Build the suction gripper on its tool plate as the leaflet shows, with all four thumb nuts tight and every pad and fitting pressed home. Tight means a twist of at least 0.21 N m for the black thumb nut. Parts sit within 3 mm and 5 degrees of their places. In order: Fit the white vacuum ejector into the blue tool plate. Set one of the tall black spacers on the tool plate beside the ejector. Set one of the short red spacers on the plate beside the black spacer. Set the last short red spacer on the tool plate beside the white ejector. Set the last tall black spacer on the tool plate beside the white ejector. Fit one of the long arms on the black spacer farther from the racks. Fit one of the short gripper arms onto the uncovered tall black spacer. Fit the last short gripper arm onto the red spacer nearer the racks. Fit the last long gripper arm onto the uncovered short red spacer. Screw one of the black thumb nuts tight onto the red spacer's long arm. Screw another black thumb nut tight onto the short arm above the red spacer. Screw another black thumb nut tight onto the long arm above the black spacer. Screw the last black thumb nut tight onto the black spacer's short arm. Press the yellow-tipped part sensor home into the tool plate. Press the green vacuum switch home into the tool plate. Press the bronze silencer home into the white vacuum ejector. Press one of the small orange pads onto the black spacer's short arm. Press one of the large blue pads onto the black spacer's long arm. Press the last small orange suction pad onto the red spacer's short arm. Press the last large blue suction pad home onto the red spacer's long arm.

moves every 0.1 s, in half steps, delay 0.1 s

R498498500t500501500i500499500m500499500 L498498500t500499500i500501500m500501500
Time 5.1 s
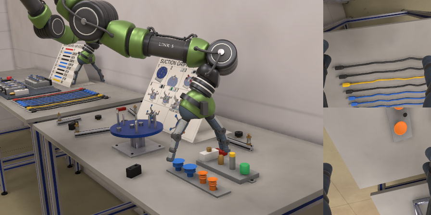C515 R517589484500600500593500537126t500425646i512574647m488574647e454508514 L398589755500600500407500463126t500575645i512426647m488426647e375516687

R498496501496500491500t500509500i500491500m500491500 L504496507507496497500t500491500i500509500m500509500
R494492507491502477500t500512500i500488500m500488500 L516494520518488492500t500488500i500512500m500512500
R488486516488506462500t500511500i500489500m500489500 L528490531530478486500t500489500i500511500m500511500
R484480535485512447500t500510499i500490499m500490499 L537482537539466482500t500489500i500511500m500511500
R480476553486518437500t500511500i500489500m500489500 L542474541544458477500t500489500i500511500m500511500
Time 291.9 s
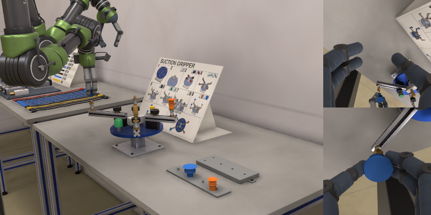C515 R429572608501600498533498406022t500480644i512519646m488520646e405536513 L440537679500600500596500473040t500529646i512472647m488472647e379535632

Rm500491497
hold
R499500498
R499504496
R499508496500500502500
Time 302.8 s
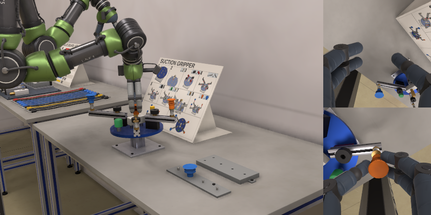C515 R473577553500600497508497400012t500484644i512513646m488513646e394535512 L440537679500600500596500473040t500529646i512472647m488472647e379535632

R498500500
hold
hold
R497504497500500498500
R497508495
R495512495499500498500
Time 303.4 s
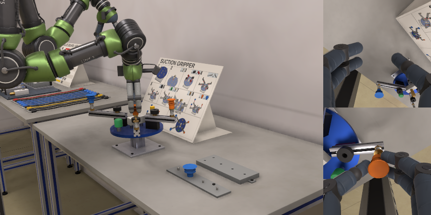C515 R473577554500600498508498400012t500484644i512514646m488513646e393535512 L440537679500600500596500473040t500529646i512472647m488472647e379535632

R495514495499500498500
R497514497
R499514498
R498512500
R498510500
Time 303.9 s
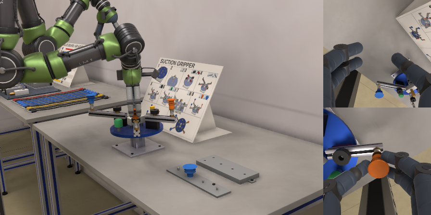C515 R473580553501600497508497400012t500484644i512514646m488513646e392535512 L440537679500600500596500473040t500529646i512472647m488472647e379535632

hold
hold
hold
Rt500510497i500490497m500491497
R499504498t500519492i500483493m500485493
R499508498t500527485i500476488m500477489
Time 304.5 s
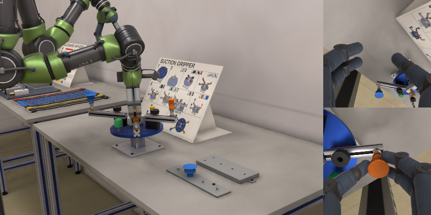C515 R473581553501600497508497400012t500484644i512514646m488513646e392535511 L440537679500600500596500473040t500529646i512472647m488472647e379535632

R498512500t500527485
R496514499i500476488
R497518497
R499522498t500525487
R499526498
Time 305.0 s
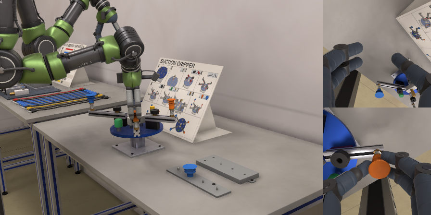C515 R473582553502600497508497400010t500486643i512514646m488512646e392535511 L440537679500600500596500473040t500529646i512472647m488472647e379535632

R497526497t500526486i500477490
R497522497
R497516497
R499510498
R497506497
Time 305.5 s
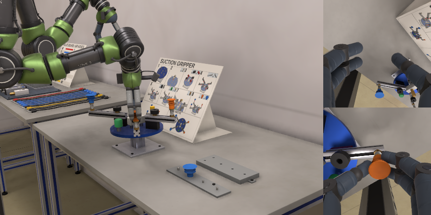C515 R473582553502600497508497400010t500486643i512514646m488512646e392535511 L439537679500600500596500473040t500529646i512472647m488472647e379535632

R497502497
R497498497
R497494497
hold
hold
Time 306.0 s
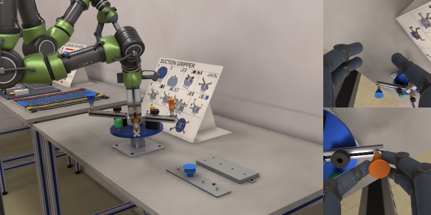C515 R473582553501600497508497400010t500486643i512514646m488512646e392535511 L440537679500600500596500473040t500529646i512472647m488472647e379535633

hold
R499498498t500517492i500485494m500486494
Rt500503499i500497499m500498499
Rt500499500i500501500m500501500
R499494498t500498500i500503500m500503500
R499482498t500497500i500504500m500503500
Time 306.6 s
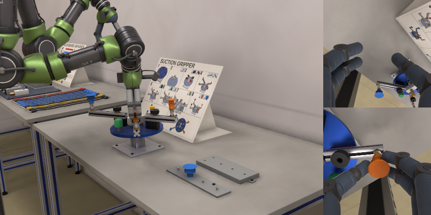C515 R473582553501600497508497400014t500484644i512515647m488514646e392535511 L440537679500600500596500473040t500529646i512472647m488472647e379535632

R501466494500502500500t500494500i500508500m500509500
R521454478500510500500t500491501i500508500m500510500
R546452459502518499500t500492501i500505500m500506500
R572480437502528499500t500486501i500510500m500511500
R590516422502534500500t500491501i500509500m500510500
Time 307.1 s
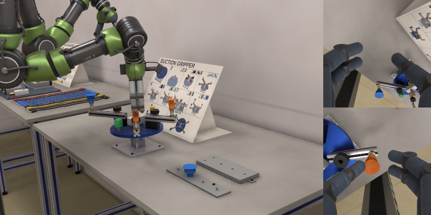C515 R478574549501600498501498400033t500474645i512524647m488523646e394535513 L440537679500600500596500473040t500529646i512472647m488472647e379535632

R595550417502536500500
R595566417502536500500t500499500m500504500
R591576418502534500500
R588582422500534498500
R585588425500534498500
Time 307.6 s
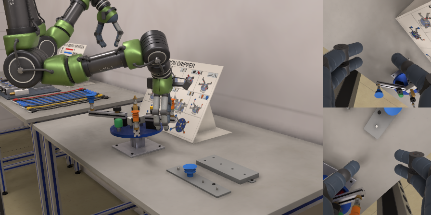C515 R496584534500600500478500403049t500466646i512532647m488532646e406536516 L440537679500600500596500473040t500529646i512472647m488472647e379535632

R577592432500530498500
R562586447500524498500
R542572462500516498500
R521546480
R506520491499504498500
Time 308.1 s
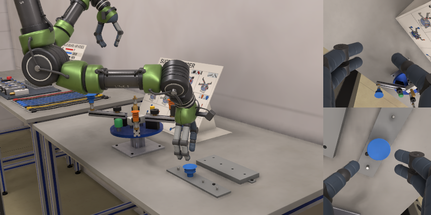C515 R512604520499600501458501409049t500466646i512532647m488532646e419535514 L440537679500600500596500473040t500529646i512472647m488472647e379535632

hold
hold
hold
hold
R500516500
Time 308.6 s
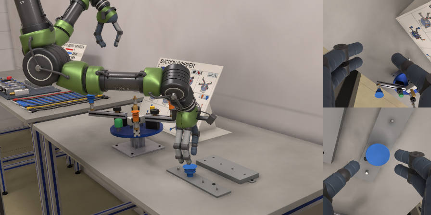C515 R513605519500600500457500410049t500466646i512532647m488532646e420535514 L440537679500600500596500473040t500529646i512472647m488472647e379535632

R501530502500500502500
R500542502
R500542500
R498538500
R498528500t500504500i500496500m500496500
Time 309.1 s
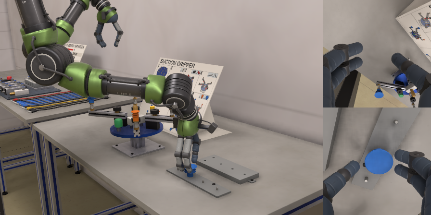C515 R513611520499600500457500410049t500466646i512532647m488532646e422535514 L440537679500600500596500473040t500529646i512472647m488472647e379535632

R498518500t500505500i500495500m500495500
R498510500t500505500i500495500
Rt500505500i500495500m500495500
Rt500505500i500495500m500495500
Rt500505500i500495500m500495500
